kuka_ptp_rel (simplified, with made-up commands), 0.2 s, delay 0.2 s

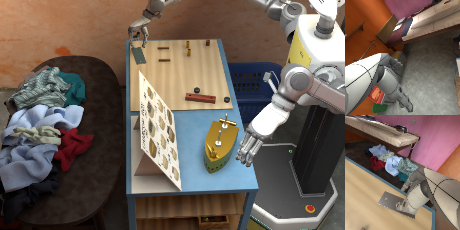R joints 82 66 -98 67 130 -33 -5, 778 -427 75, -6 31 -95, 99 16 -1, 20, tips 15 26 134, 16 76 135, 7 47 80, -11 43 71. L joints 53 117 -24 109 92 -90 56, 460 602 467, 0 0 -100, -77 -64 0, 104, tips 9 10 133, 25 -112 135, 7 -113 135, -11 -113 131. Torso joints 630. Base. Camera 797 1433 1446, -8 -70 -71, -100 8 3

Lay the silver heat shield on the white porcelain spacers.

R: PTP_REL {A1 -0.12, A2 -0.07, A3 0.15, A4 -0.18, A5 0.00, A6 -0.09, A7 -0.11}
R: GRIP(19.7)
